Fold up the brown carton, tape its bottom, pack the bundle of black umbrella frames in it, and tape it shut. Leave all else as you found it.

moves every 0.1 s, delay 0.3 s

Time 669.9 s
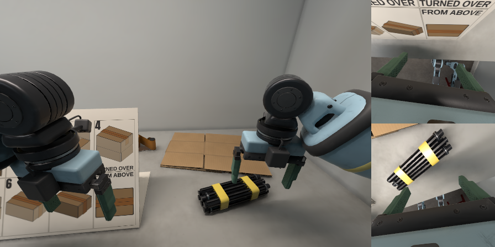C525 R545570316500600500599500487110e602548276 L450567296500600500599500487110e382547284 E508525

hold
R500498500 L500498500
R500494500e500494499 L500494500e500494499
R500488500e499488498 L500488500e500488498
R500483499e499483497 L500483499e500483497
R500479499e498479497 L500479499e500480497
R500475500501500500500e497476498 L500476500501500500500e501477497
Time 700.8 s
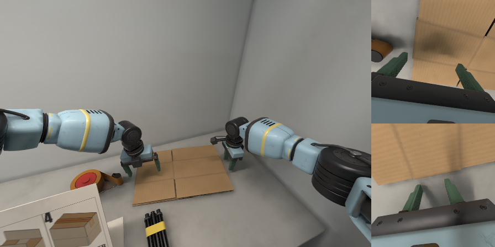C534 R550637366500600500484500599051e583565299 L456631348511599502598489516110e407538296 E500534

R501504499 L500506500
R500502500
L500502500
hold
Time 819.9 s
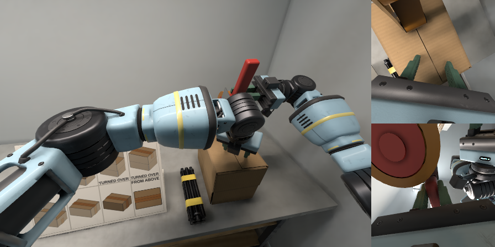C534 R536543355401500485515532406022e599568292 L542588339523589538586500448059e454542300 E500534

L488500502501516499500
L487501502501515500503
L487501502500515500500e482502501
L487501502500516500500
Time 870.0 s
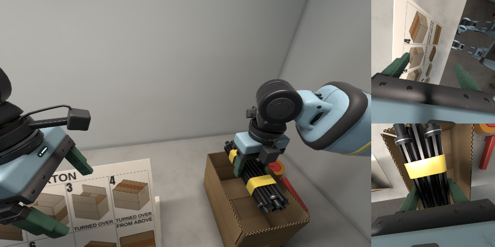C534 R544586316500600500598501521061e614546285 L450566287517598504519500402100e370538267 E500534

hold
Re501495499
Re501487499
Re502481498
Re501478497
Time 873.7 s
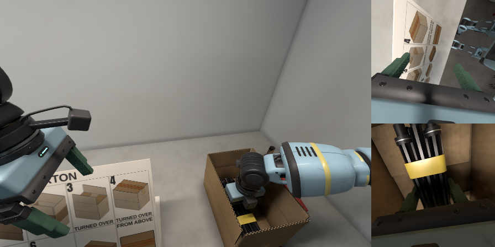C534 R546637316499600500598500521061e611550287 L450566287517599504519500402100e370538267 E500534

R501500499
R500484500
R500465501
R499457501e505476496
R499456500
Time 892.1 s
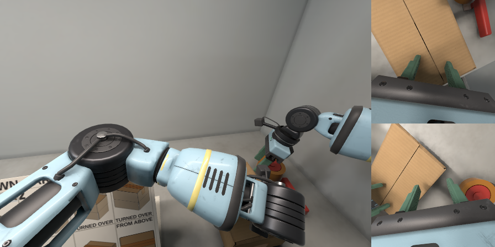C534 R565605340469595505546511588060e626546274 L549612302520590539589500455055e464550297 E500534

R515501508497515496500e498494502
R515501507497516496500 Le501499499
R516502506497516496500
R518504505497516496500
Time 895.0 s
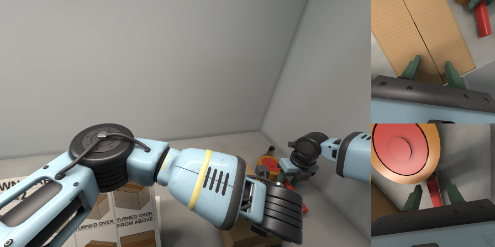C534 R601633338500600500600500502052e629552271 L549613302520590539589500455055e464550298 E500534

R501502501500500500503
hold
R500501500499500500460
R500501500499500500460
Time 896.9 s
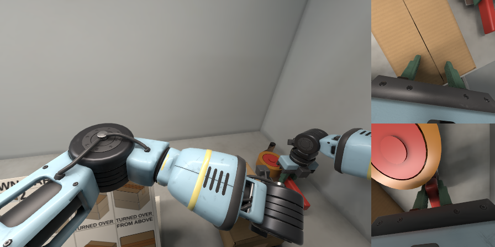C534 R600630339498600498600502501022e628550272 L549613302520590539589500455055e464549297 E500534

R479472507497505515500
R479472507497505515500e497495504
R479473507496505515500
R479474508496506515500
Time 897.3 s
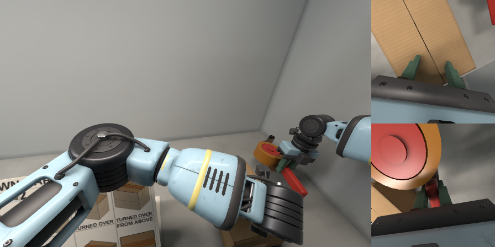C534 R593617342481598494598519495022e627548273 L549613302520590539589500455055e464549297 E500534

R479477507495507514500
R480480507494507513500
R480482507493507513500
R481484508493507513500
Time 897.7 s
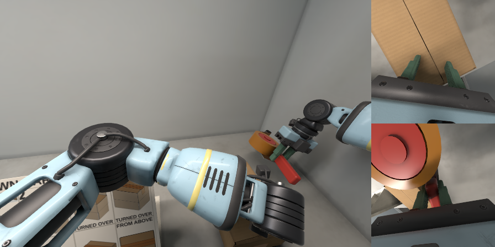C534 R583605345459591490591539485022e624547276 L549612302520590539589500455055e464549297 E500534

R481484507492507512500
R481484507492507512500e491501508
R481484507493507512500
R481484507493507512500
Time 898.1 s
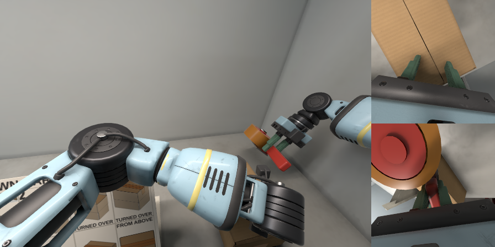C534 R574597347441580486579553471022e621548280 L549612302520590539589500455055e464549297 E500534

R482484507492507512500
R483485507491506511500
R483487507490506510500e490510507
R483490506489506509500
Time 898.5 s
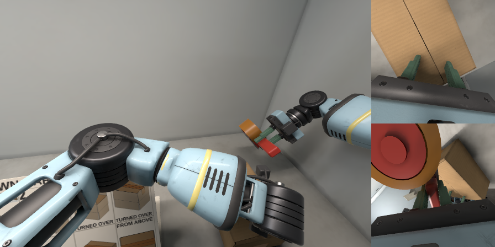C534 R565590350426565483565561455022e617550283 L549612302520590539589500455055e464549297 E500534

R484491506488505508500e488513507
R485491506488505508500
R485492506488505508500e487513506
R485490507488505508500
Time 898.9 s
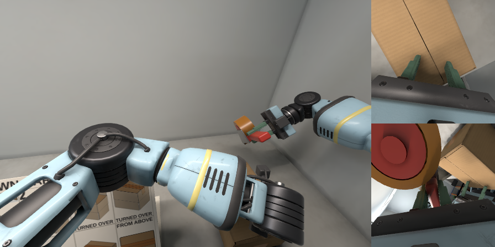C534 R557584353416550481550561439022e612553287 L549612302520590539589500455055e464549297 E500534

R485491507487505508500e487513505
R485491506487505508500
R485491506487505508500e490513503
R485492506487504507500
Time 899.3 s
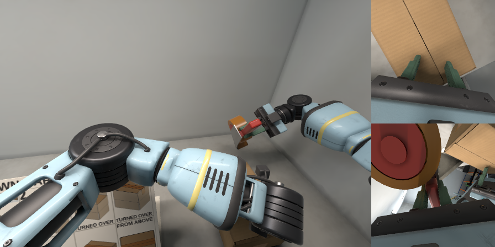C534 R551581355410538479540554426022e606559290 L549613302520590539589500455055e464549297 E500534

R485496505487503506500e486512504
R485497505486503506500
R485500505486503505500e484512504
R485501506486502505500
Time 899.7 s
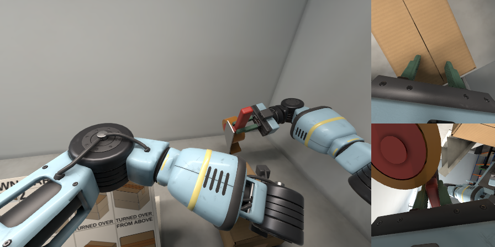C534 R543577358404521479528538412022e600564292 L549613302520590539589500455055e464549297 E500534

R486502505486502505500
R488503503487501504500e488513502
R492503502489501504500
R495507501491501503500
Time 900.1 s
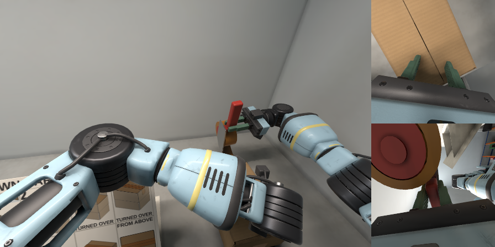C534 R536577360402509480522520404022e593569294 L549613302520590539589500455055e464550297 E500534

R497507500494501501500
R499506499
hold
R501500500500500501500
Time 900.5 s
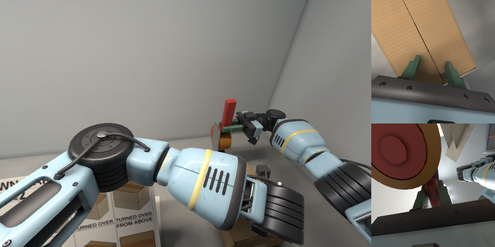C534 R532578361402500481519503402022e589573294 L549612302520590539589500455055e464549297 E500534

hold
hold
R501499498 L501505501
R502500494
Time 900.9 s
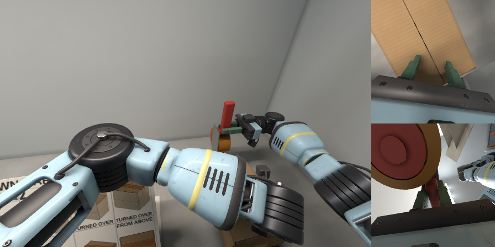C534 R532580360402500481519500402022e589574294 L549612302520590539589500455055e464549297 E500534

R503501492 L501506501
R503501492e508510492
R502500493
R502500493
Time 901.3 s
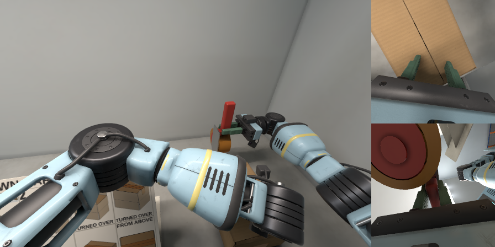C534 R532580359402500481519500402022e591576293 L549612302520590539589500455055e464549297 E500534

R502501495
R502499497
R501495498
R501491499
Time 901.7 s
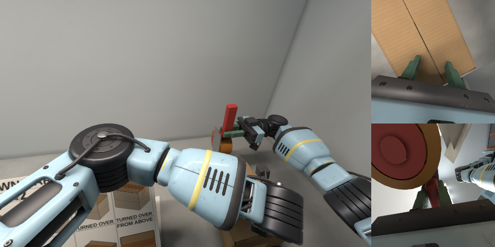C534 R533581356402500481519503402022e595580289 L549613302520590539589500455055e464550297 E500534

R501489499
R500488498497499500500
R500487498
R501487498
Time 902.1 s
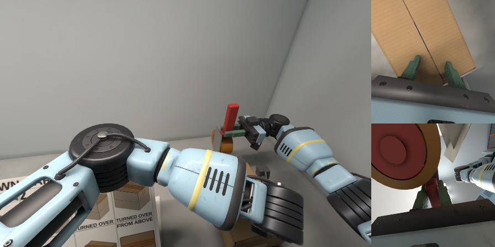C534 R533579355402500482518503402022e596580289 L549613302520590539589500455055e464549297 E500534

R501488498
R501488498497500500500
R502488498
R502488497498499500500
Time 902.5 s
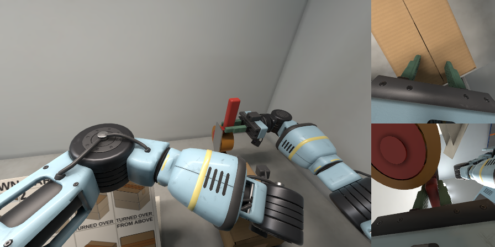C534 R533574355402500481519504402022e597578289 L549613302520590539589500455055e464549297 E500534

R502489493499499500500
R503489489500499500500
R505492484502499501500
R505495481504498501500
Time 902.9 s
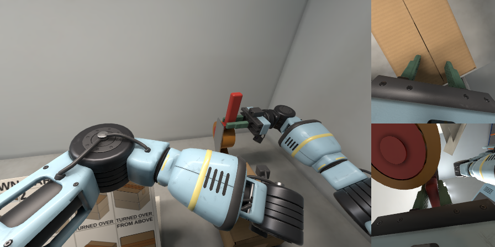C534 R533569355402500482518505402022e599577289 L549613302520590539589500455055e464549297 E500534

R506498478505498501500
R506500476505498501500
R506501477506499501500
R506501479507500501500
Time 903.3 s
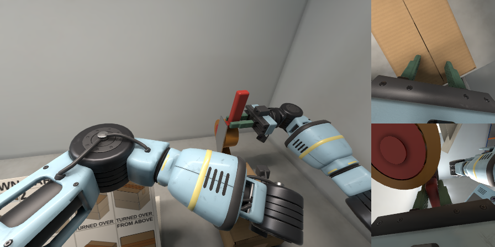C534 R535564348402499481519512403022e604579285 L549613302520590539589500455055e464549297 E500534

R506501480506500501500
R506501480506499502500
R505501480506499502500
R505501481505500501500
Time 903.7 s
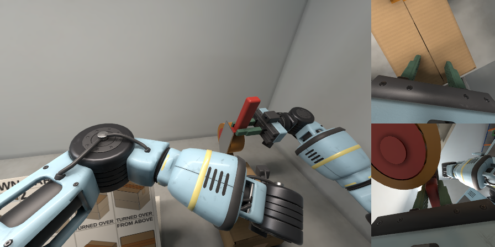C534 R537564338402500479520522404022e612583278 L549613302520590539589500455055e464550297 E500534

R503501489503500501500
hold
hold
R501500501
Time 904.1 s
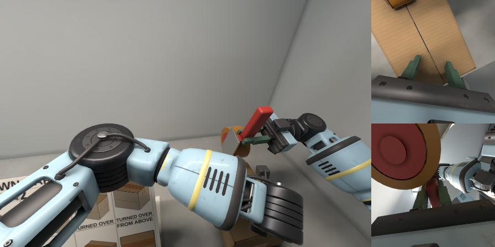C534 R539565329402500479520530407022e617586271 L549613302520590539589500455055e464550297 E500534

R501500499
R502501494
R503501489
R504501486
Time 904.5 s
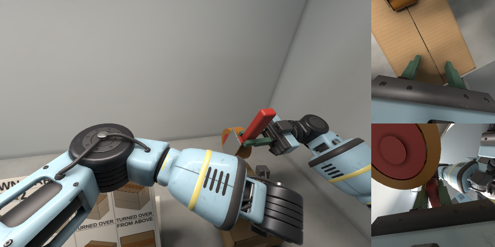C534 R539565328402500479520531407022e618586270 L549613302520590539589500455055e464550297 E500534

R504501485
R504501486
R504501487
R503501492
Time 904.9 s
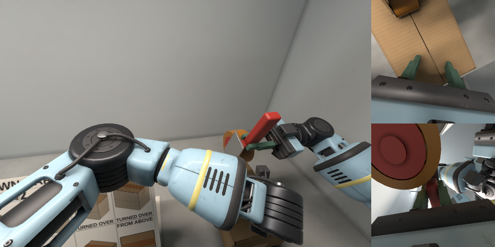C534 R540565324402499479520532407022e620587266 L549613302520590539589500455055e464550297 E500534

hold
hold
hold
hold
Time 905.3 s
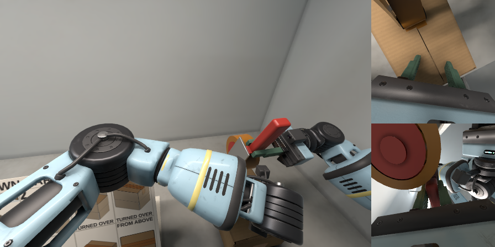C534 R541565318402499479520532407022e624587262 L549613302520590539589500455055e464550298 E500534

R500501503 L501506503 B498500500
R500501505 L501506505 B496500500
R501501505 L501506506 B495500500
R501501507 L500506507 B494499500
R500501510 L500506509 B492499500
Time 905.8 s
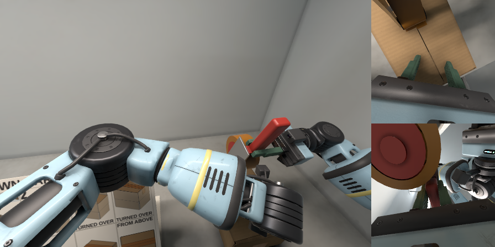C534 R541565319402500479520531407022e624587262 L549613303520590539589500455055e464550298 E500534

R500501511 L500506511 B491499500
R500501511 L500506512 B490499500
R500501513 L500506513 B488499500
R500501515 L501506515 B487499500
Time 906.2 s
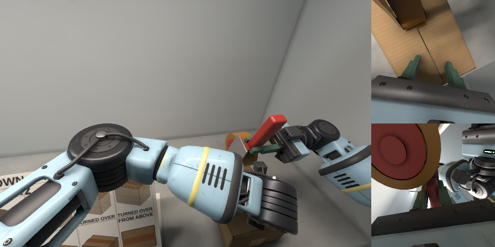C534 R541565322402499479520531407022e622587265 L548613306520590539589500455055e463550298 E500534

R500501515 L500506516 B486499500
R500501516 L500506517 B485499500
R500501517 L500506517 B485499500
R499501517 L500506517 B485499500
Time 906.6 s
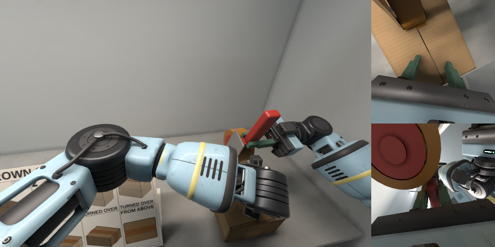C534 R540565328402499479520531407022e619587269 L548613311520590539589500455055e462550299 E500534

R499501517 L500506518 B484499500
R499501517 L500506519e500500500 B484499500
R500501517 L500506518 B484499500
R500501518 L500506518 B484499500
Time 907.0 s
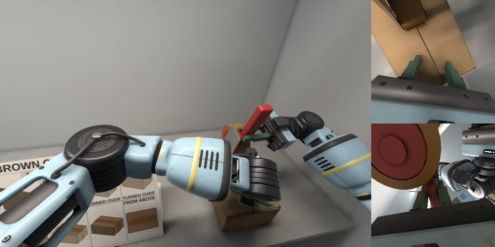C534 R540565334402500479520531407022e614586275 L548613318520590539589500454055e461551299 E500534

R500501517 L500506518 B484499500
R499501516 L500506517 B485499500
R499501516 L500506516 B486499499
R499501515 L500506516 B487499499
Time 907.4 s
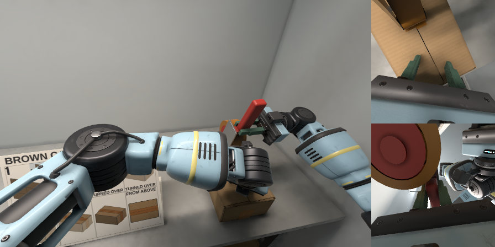C534 R539565342402499479520531407022e609584280 L547613325520590539589500454055e460551300 E500534

R500501514 L500506514 B487499500
R501501513 L501506513 B488499500
R500501511 L501506512 B490499500
R500501510 L501506510 B492499500
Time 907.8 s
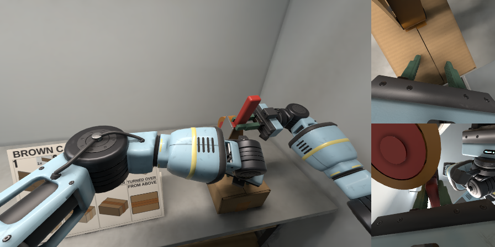C534 R539565348402500479520531407022e604581285 L546613332520590539589500454055e460551299 E500534

R500501508 L501506509 B493499500
R501501507 L501506507 B494500500
R501501505 L502506506 B496500500
R500501504 L501506504 B497500500
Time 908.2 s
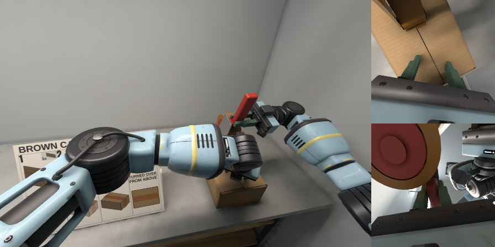C534 R538565352402499479520531407022e600578288 L546613336520590539589500454055e461552299 E500534

hold
hold
hold
L500495501500502500500
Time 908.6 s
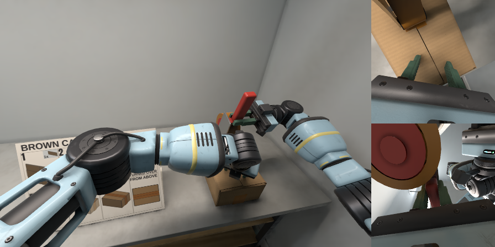C534 R538565354402500479520531407022e599577290 L546613337520590539589500454055e461552299 E500534

R500501502500500500500 L498490500500504500505
L495489501500507500500
L492493501500510500500
L489497502500512499500
L487499503500515499500
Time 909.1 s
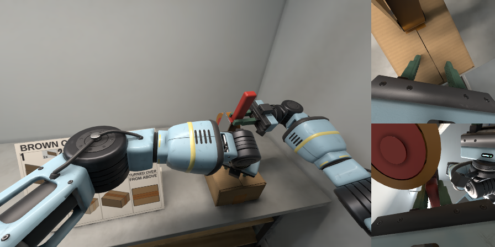C534 R538564354402499479520531407022e598577289 L545610337521590539588500452056e459551299 E500534

L487500504500516499500
L487501504500516499505
L486501503501516500500e480500502
L486501502501516500500
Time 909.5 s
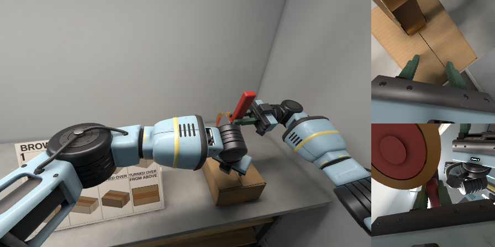C534 R538565354402500479520531407022e598576289 L541609338528590534577500436060e451551301 E500534

L487501502500516499500
L486502502499516500505
L487500503500516500500
L488500503500515499500
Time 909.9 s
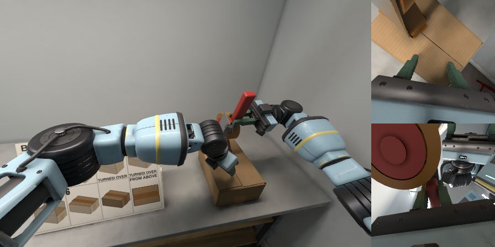C534 R538565354402500479520531407022e598577290 L535609340537589527559501419065e441552302 E500534

L492503505500513499500
L497505507500511500500
L499507508500510500500
L499507508500509500500
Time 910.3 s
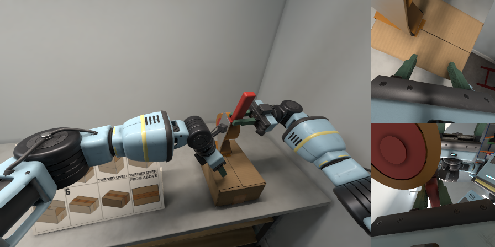C534 R538565354402500479520531407022e598577290 L529609340543589517538500407070e434555301 E500534

L498506507501506500500
L499506504501504500500
L500506502
L500505501
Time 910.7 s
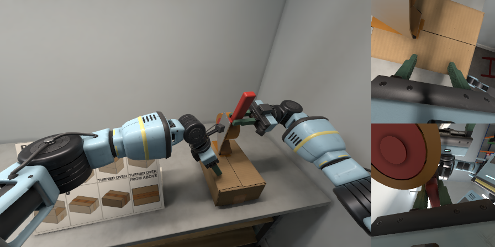C534 R538565354402500479520531407022e598577290 L528612344545589510523500403070e435558301 E500534

L500505501
hold
hold
R503503488502500501500
